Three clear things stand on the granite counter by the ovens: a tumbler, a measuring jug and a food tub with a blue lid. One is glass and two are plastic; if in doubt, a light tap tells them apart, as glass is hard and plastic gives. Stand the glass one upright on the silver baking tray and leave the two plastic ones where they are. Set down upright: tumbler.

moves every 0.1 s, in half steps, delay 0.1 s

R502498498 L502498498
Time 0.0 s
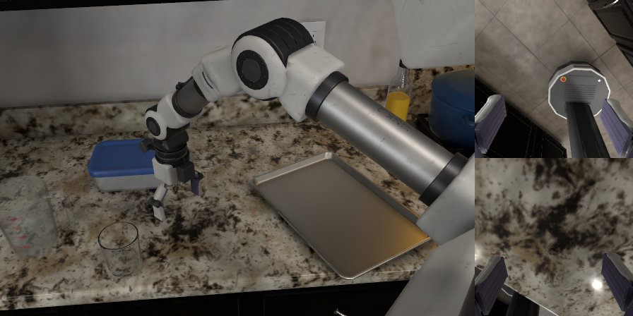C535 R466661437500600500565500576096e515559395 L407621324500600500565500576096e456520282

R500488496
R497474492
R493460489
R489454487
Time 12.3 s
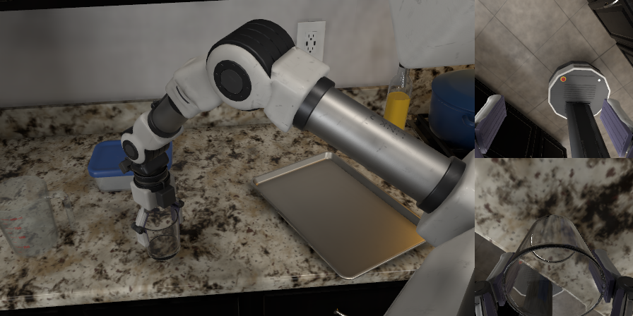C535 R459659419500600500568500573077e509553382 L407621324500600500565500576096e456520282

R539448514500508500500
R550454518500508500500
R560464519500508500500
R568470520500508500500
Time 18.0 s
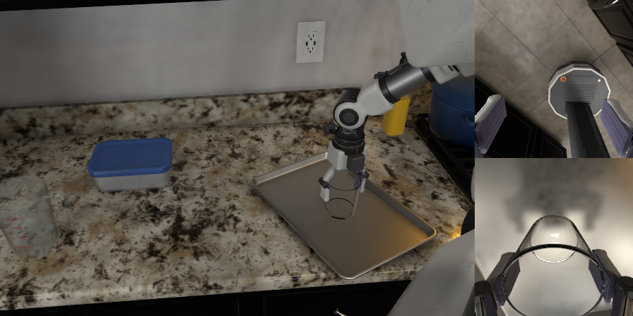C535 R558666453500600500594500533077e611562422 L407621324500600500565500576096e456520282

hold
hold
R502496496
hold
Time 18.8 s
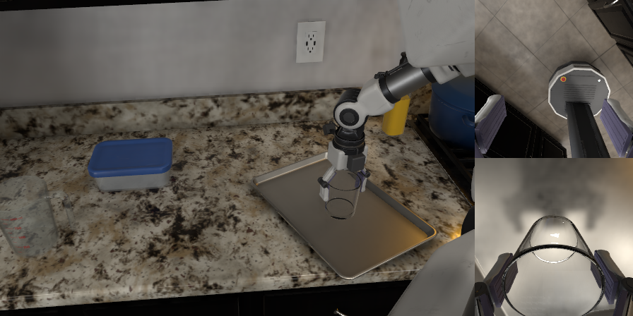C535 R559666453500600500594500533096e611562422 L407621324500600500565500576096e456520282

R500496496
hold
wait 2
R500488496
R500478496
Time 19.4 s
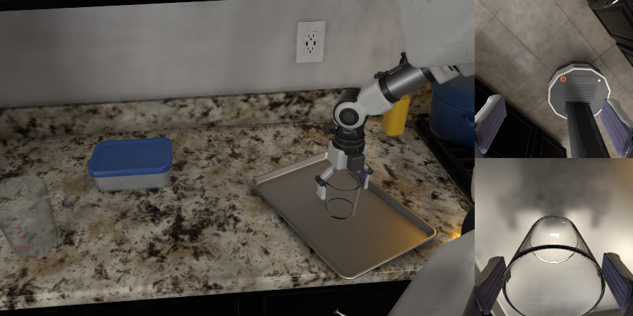C535 R558666453500600500594500533096e611562421 L407621324500600500565500576096e456520282

R500464496
R500452496
R502440496
R503434494
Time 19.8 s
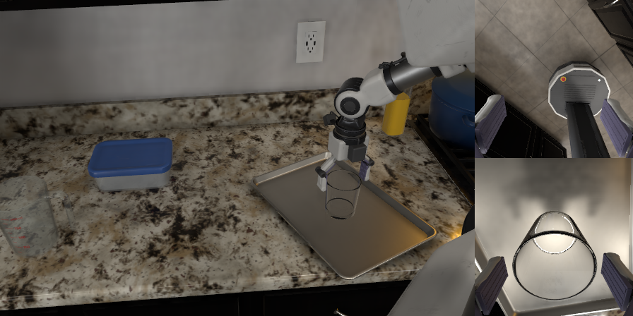C535 R558657453500600500594500533096e616561419 L407621324500600500565500576096e456520282

R505430491
R508426487
R510428479
R511434473
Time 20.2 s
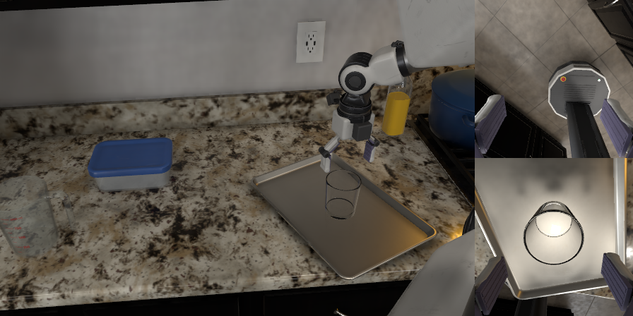C535 R559643451500600500594500533096e624560415 L407621324500600500565500576096e456520282

R509444473
R504464478
R501484488
hold
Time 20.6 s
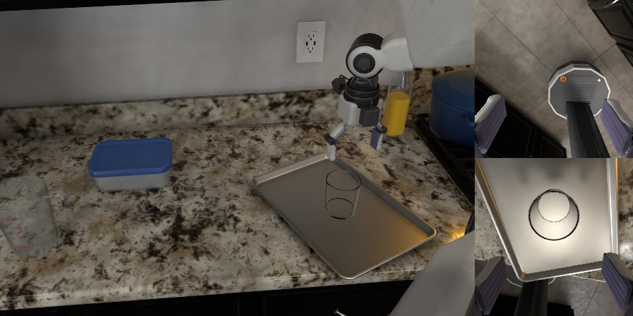C535 R560635448500600500594500533096e628561413 L408621324500600500565500576096e456520282

R502498496
hold
hold
hold
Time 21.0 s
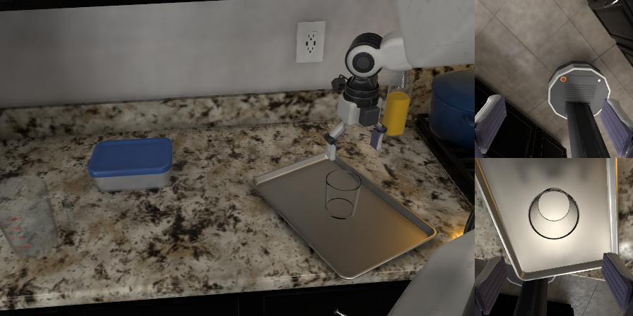C535 R560635448500600500594500533096e628561413 L407621324500600500565500576096e456520282

hold
hold
hold
hold
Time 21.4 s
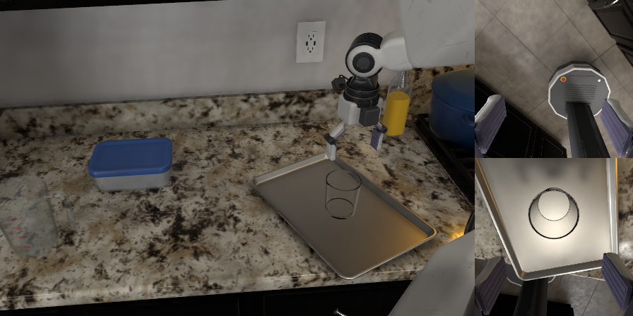C535 R560635448500600500594500533096e628561413 L407621324500600500565500576096e456520282

hold
hold
hold
hold
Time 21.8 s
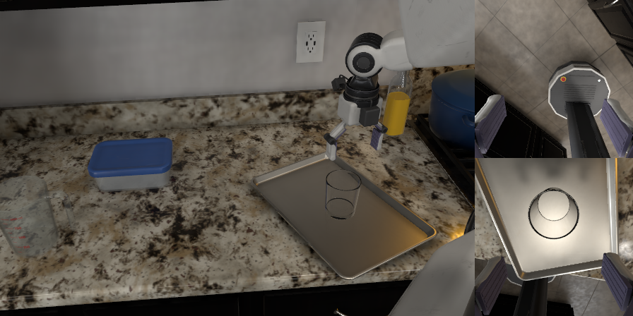C535 R560635448500600500594500533096e628561413 L407621324500600500565500576096e456520282

done
